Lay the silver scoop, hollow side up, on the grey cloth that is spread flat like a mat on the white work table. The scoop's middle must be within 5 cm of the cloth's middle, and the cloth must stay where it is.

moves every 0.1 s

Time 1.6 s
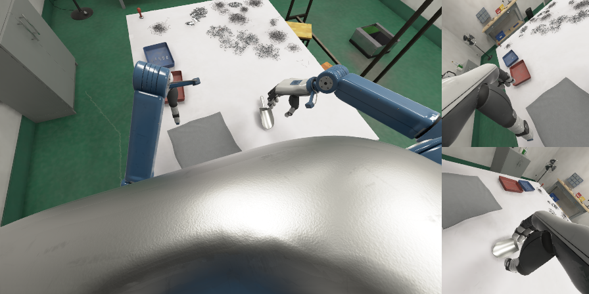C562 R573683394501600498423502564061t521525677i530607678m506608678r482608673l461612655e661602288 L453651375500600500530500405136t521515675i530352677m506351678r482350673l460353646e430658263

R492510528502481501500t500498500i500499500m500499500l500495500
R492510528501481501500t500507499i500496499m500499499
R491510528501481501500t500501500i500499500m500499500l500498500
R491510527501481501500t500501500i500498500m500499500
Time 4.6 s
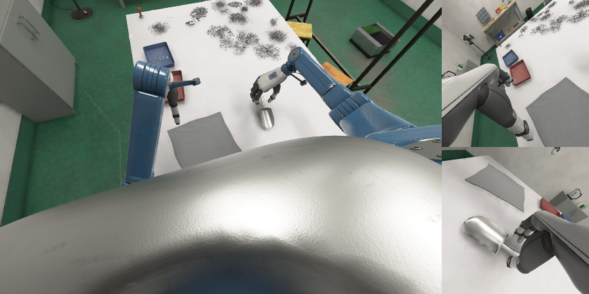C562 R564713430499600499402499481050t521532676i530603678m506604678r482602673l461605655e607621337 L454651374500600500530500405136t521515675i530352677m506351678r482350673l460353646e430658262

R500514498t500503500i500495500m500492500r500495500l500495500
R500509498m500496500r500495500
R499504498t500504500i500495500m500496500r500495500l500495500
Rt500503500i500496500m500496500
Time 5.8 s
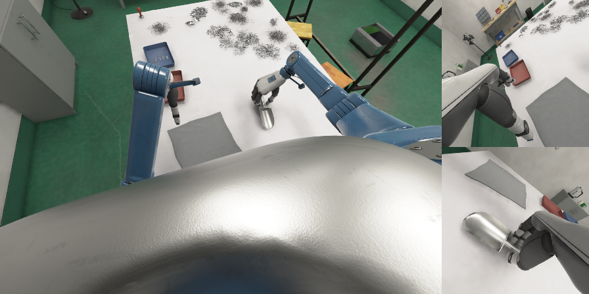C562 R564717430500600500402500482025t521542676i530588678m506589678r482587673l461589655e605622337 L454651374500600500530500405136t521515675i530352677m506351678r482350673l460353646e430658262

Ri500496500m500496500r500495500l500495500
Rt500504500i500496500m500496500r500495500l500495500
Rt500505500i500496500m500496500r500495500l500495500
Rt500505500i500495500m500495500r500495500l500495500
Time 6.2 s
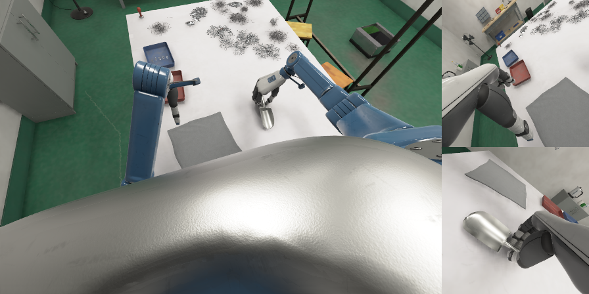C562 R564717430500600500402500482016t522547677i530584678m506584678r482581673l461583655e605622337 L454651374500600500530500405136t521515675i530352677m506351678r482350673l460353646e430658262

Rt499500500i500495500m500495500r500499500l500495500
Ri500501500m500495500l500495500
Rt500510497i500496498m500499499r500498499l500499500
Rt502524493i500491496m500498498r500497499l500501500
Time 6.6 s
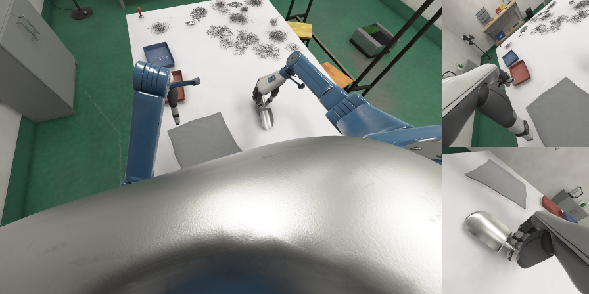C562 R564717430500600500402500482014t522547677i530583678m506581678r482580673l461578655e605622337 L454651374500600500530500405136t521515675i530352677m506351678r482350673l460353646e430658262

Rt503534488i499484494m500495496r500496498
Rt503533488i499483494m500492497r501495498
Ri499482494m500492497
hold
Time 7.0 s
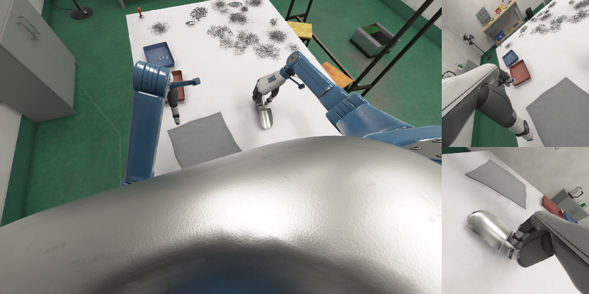C562 R564717430500600500402500482011t522550676i530583678m505582678r482580673l460580655e605622337 L454650374500600500530500405136t521515675i530352677m506351678r482350673l460353646e430658262

R499497498m501492496
hold
hold
hold
R500492498
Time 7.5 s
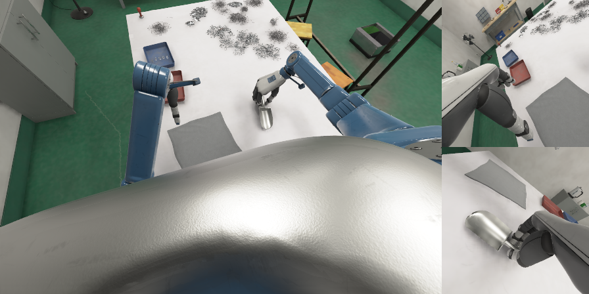C562 R564717430500600500402500482011t522550677i530583678m506581677r483579672l460580655e606622337 L454651374500600500530500405136t521515675i530352677m506351678r482350673l460353646e430658262

R500485498
R500476499
R499473498
R499474499
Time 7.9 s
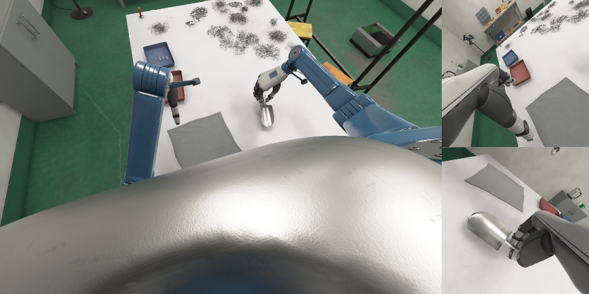C562 R564708430500600501402501482011t523550677i530583678m506581677r483579672l460580655e610621335 L454650374500600500530500405136t521515675i530352677m506351678r482350673l460353646e430658262

R499480499
R499489500
R500495500
hold
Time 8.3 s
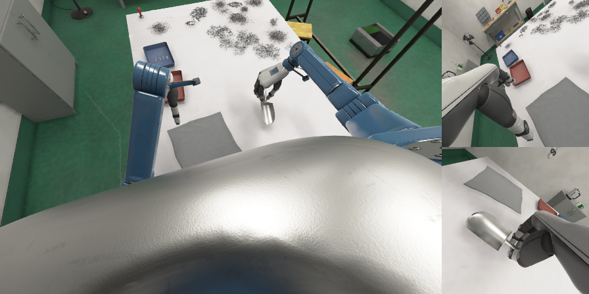C562 R564705431500600500402500482011t523550677i530583678m506581677r483579672l460580655e612620335 L454651374500600500530500405136t521515675i530352677m506351678r482350673l460353646e430658262

hold
R490496491i498481493
R479495484500501500500e504504494
R466495477500503500500
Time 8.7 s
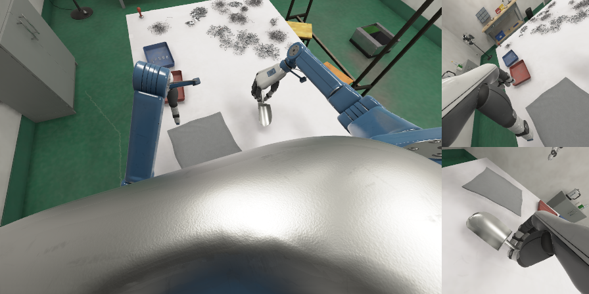C562 R559704427500600500401500483011t522550676i529583678m506581677r483578672l460580655e614621333 L454651374500600500530500405136t521515675i530352677m506351678r482350673l460353646e430658262

R458494473500504500500
R452494470499504501500
R452494469499504501500
R451496469500505501500
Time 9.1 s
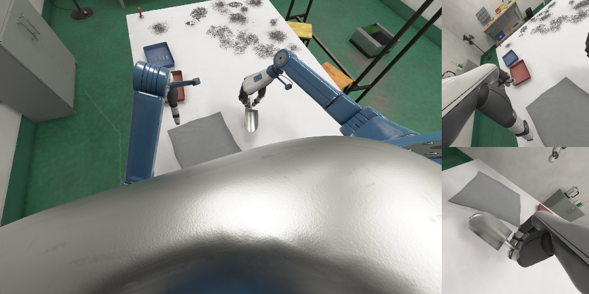C562 R540702416501600500401501489011t522550676i529583678m506581677r483578672l460580655e616625327 L454651374500600500530500405136t521515675i530352677m506351678r482350673l460353646e430658262

R450496469500505501500
R449497468500504501500
R450497467500504501500
R450499466500504501500t501531488i500480492m500493497r500498499
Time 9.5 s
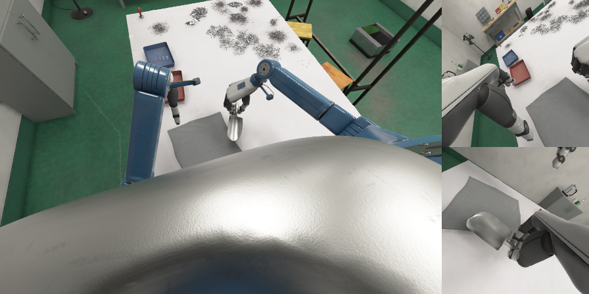C562 R523702405501600500400501495011t522550676i529583678m506581677r483578672l460580655e615631322 L454651374500600500530500405136t521515675i530352677m506351678r482350673l460353646e430658263

R449499467500504501500
R449500467500504501500
R451501468500504501500
R452505468499504501500
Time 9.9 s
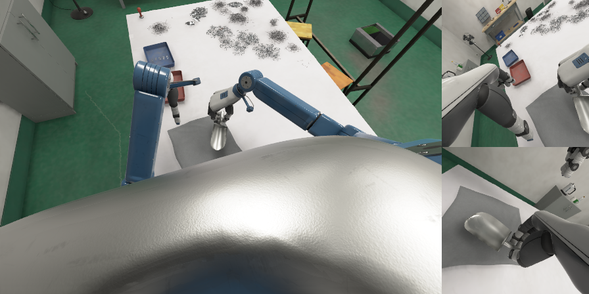C562 R500703390501600500400501502011t522550676i530582678m505581677r482579672l460580655e609637318 L454651374500600500530500405136t521515675i530352677m506351678r482350673l460353646e431658263

R453508470500504501500
R460513474
R468517480
R480520488
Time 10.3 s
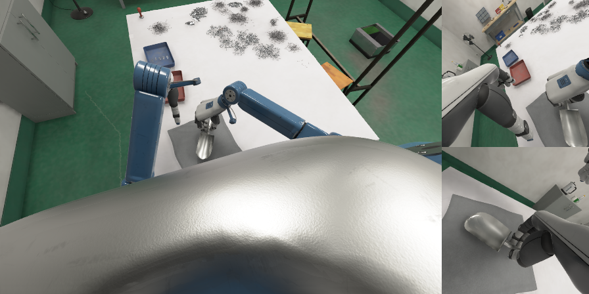C562 R485709381501600500400501505011t522550676i530582678m505581677r482579672l461580655e600643315 L454651374500600500530500405136t521515675i530352677m506351678r482350673l460353646e431658263

R489521493
R496516497
R499510499
R500503499
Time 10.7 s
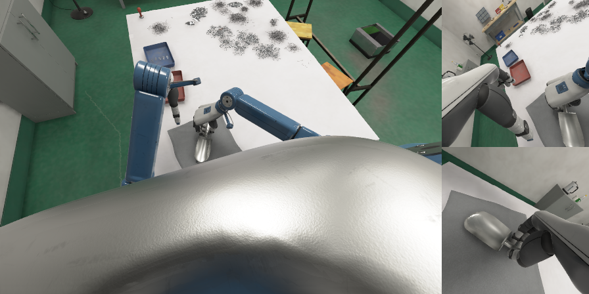C562 R483715380500600500400500505011t522550676i530582678m505581677r482580673l460580655e597645314 L454651374500600500530500405136t521515675i530352677m506351678r482350673l460353646e431658263

R500501499
hold
hold
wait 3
R500500499
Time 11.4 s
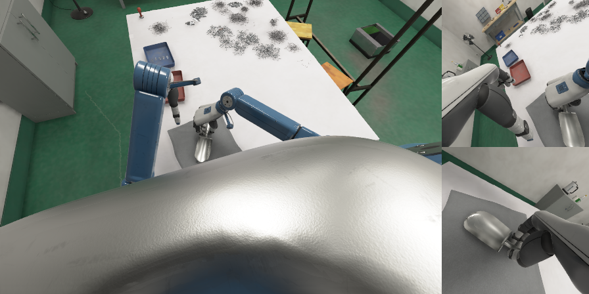C562 R483716380500600500400500505011t522550676i530582678m505581677r482580673l461580655e597645314 L454651374500600500530500405136t521515675i530352677m506351678r482350673l460353646e431658263

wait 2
R499499499
hold
Rt500516495i499491497m500496499r500498499
Rt501500500i500500501m500499500r500499500
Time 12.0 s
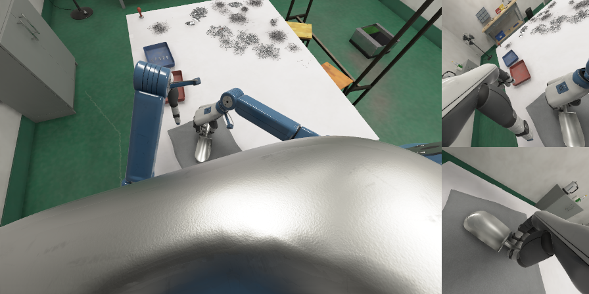C562 R483716381500600500400500505011t522550677i530582678m505581677r482580673l460580655e597646314 L454651374500600500530500405136t521515675i530352677m506351678r482350673l460353646e431658263

Rt500499500i500501500m500501500r500501500l500501500
hold
Rt500500499i500501499m500501499r500501500l500502500
Ri500501500m500501500r500502500l500502500
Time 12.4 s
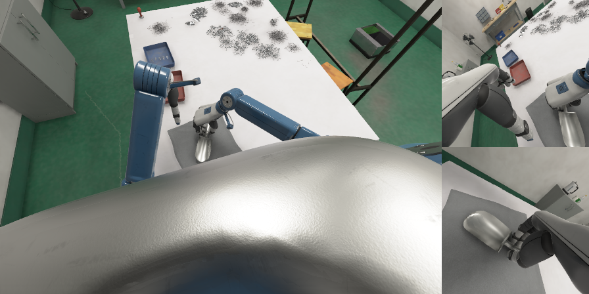C562 R483716381500600500400500505015t522547677i530584678m505583677r482581673l460581655e597646314 L454651374500600500530500405136t521515675i530352677m506351678r482350673l460353646e431658263

Rt500496500i500505500m500505500r500505500l500506500
Rt499493500i500508500m500508500r500510500l500509500
Rt499494500m500506500l500510500
Rt499498500i499503500l500508500
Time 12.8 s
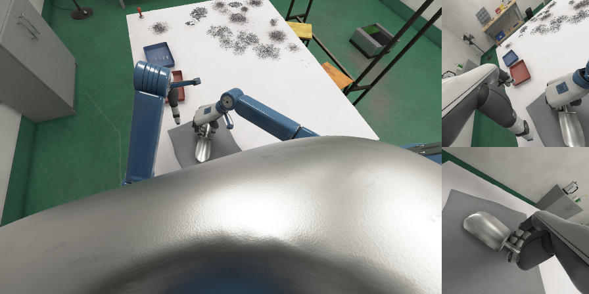C562 R483716381500600500400500505028t521541676i530591678m505590677r482590673l460590655e597646314 L454651374500600500530500405136t521515675i530352677m506351678r482350673l460353646e431658263

hold
hold
R500496499t500497500i500503500m500504500r500504500l501504500
R500491499t500493500i500507500m500508500r500507500l501508500
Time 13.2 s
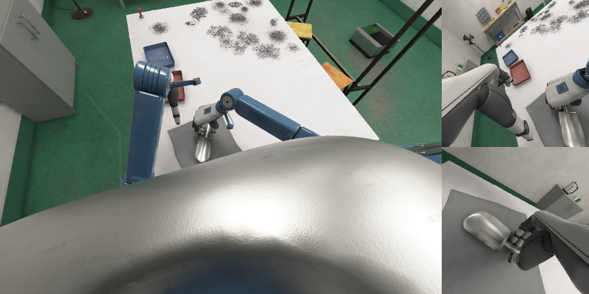C562 R483716381500600500400500505029t521542676i529592678m505591678r482592673l461595655e597646314 L454651374500600500530500405136t521515675i530352677m506351678r482350673l460353646e431658263

R500482499t500490500i500510500m500511500r500510500l500510500
R501474499t500489500i500511500m500511500r500511500l500511500
R502465500t500489500i500511500m500511500r500511500l500511500
R505459501t500490500i500509500m500509500r500509500l500509500
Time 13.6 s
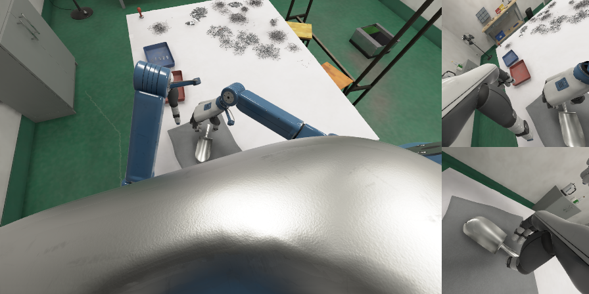C562 R484706381500600500400500505054t521529676i530605678m505604677r482606673l461608655e600643315 L454651374500600500530500405136t521515675i530352677m506351678r482350673l460353646e431658263

R508456502
R512456503
R514461503
R513470503
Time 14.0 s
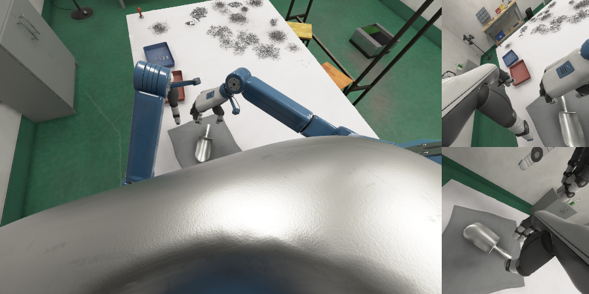C562 R488689382500600501400500505066t521523677i530610678m505610678r482611673l461613655e606639319 L454651374500600500530500405136t521515675i530352677m506351678r482350673l460353646e431658263

R509481502
R504491500
hold
hold
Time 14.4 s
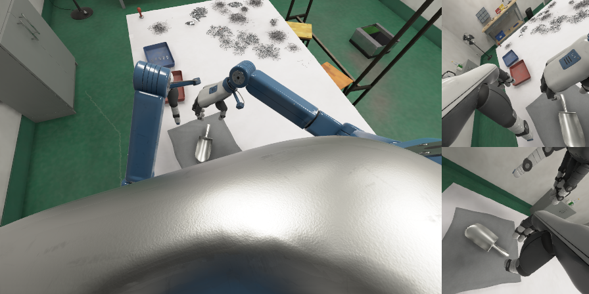C562 R491684383500600500400500505066t521523677i530610678m505610678r482611673l461613655e608637320 L454651374500600500530500405136t521515675i530352677m506351678r482350673l460353646e431658263

hold
hold
hold
hold
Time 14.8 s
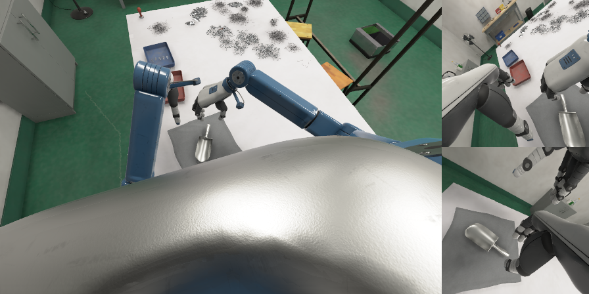C562 R491685383500600500400500505066t521523677i530610678m505610678r482611673l461613655e607637320 L454651374500600500530500405136t521515675i530352677m506351678r482350673l460353646e431658263

hold
hold
hold
hold
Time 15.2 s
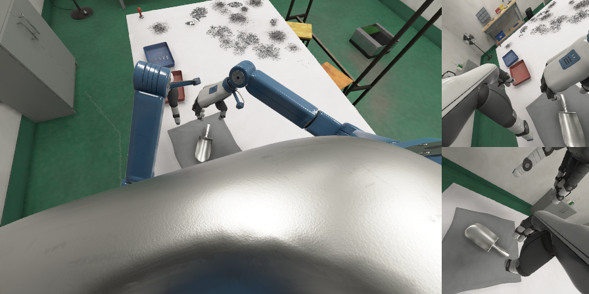C562 R491685383500600500400500505066t521523677i530610678m505610678r482611673l461613655e607637320 L454651374500600500530500405136t521515675i530352677m506351678r482350673l460353646e431658263

done
